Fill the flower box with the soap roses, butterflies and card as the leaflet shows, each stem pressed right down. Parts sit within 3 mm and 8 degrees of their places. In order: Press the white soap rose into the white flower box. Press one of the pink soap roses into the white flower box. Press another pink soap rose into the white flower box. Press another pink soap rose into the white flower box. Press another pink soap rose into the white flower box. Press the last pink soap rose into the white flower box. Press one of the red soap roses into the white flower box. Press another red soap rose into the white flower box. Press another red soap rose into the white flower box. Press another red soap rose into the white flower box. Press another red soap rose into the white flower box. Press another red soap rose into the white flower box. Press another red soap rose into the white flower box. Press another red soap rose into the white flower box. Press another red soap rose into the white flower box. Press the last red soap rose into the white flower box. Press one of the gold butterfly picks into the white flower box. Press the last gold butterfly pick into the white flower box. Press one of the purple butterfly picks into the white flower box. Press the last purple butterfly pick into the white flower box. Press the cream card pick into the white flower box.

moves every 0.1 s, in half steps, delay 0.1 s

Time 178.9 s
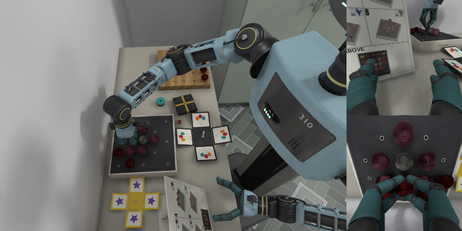C558 R451700346501600501505501400003t519492628i519512629m481506627r481488630e502647402 L536711289405526519520500598112t519566631i519434631m481434631r481566631e649656256

R502514501
R502514501
R502512501
R500512503
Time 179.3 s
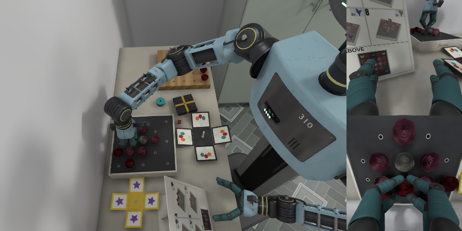C558 R451702346501600501505501400003t519492628i519512629m481506627r481488630e503648402 L536711289405526519520500598112t519566631i519434631m481434631r481566631e649656256

R500512503
R503512502
R503510502
R503510502
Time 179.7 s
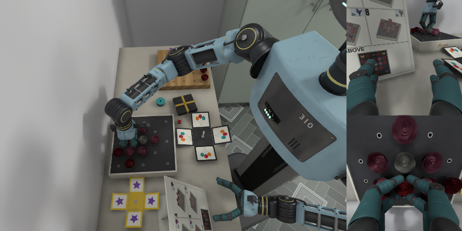C558 R451704347500600501505501400003t519492628i519512629m481506627r481488630e503648402 L536711289405526519520500598112t519566631i519434631m481434631r481566631e649656256

R502510501
R502510501
R502510501
R503508502
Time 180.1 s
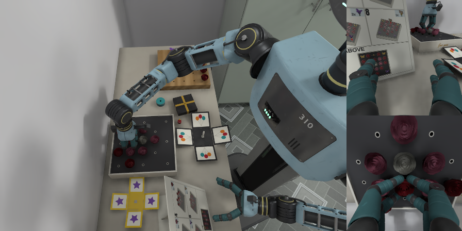C558 R451706346500600501505501400003t519492628i519512629m481506627r481489630e503649402 L536711289405526519520500598112t519566631i519434631m481434631r481566631e649656256

R503510502
hold
R500500503
hold
hold
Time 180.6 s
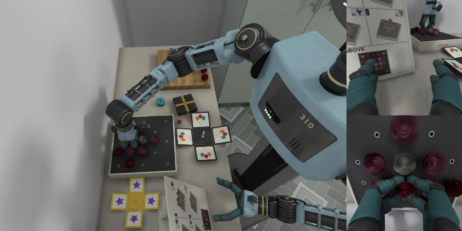C558 R451706346500600501505501400003t519493628i519513629m481506627r481489629e503649402 L536711289405526519520500598112t519566631i519434631m481434631r481566631e649656256

hold
hold
hold
R502500501
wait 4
Rt500498501i500494498m500501500r500505498
Rt500492502i500502500m500508502r500497500
Rt500487503i500508501m500514503r500490501
Rt499487503i500509502m500515504r500489502
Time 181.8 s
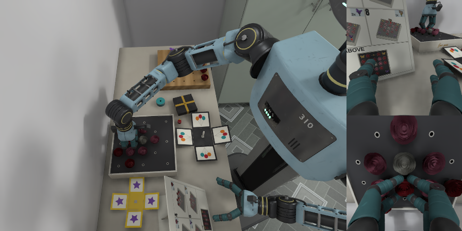C558 R451706346500600501505501400010t519488629i519514629m481510628r481488629e503649402 L536711289405526519520500598112t519566631i519434631m481434631r481566631e649656256

Ri500509502m500513503r500490502
Rt500497500i500505501m500507501r500495501
Ri500501500m500502500r500499500
Rm500499500
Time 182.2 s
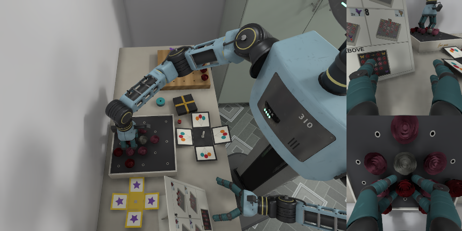C558 R451706347500600501505501400028t518478631i519523631m481523632r481478631e503649402 L536711289405526519520500598112t519566631i519434631m481434631r481566631e649656256

hold
Rm500499500
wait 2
R502484501
R502468501
R504448501
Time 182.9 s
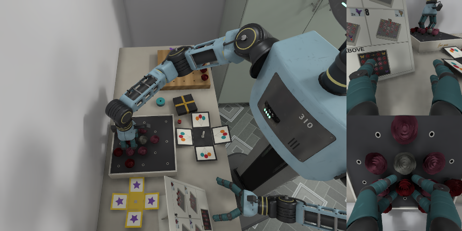C558 R451704347500600501505501400028t519478631i519522631m481522631r481478631e503648402 L536711289405526519520500598112t519566631i519434631m481434631r481566631e649656256

R510438507
R522444534
R536456568
R549474598
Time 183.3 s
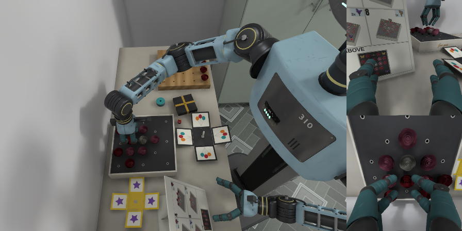C558 R453695350500600501505501400028t519478631i519522631m481522631r481478631e503646405 L536711289405526519520500598112t519566631i519434631m481434631r481566631e649656256

R557484614
R559492618
R559494618498500499500
R557494616
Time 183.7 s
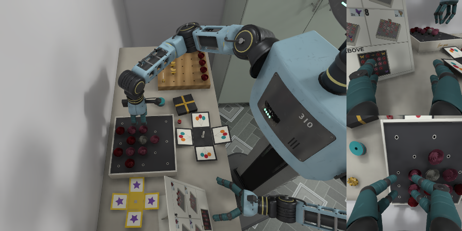C558 R462693369499600500505500400028t519478631i519522631m481522631r481478631e512639423 L536711290405526519520500598112t519566631i519434631m481434631r481566631e649656256

R557492619
R557494619
R559498618e540306523
R559500618
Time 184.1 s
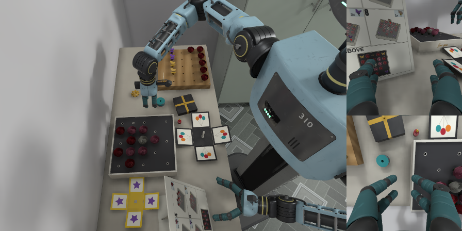C558 R473692392499600500506500400028t519478631i519522631m481522631r481478631e523605440 L536711290405526519520500598112t519566631i519434631m481434631r481566631e649656256

R557500619
R556500621
R557502619
R560502616
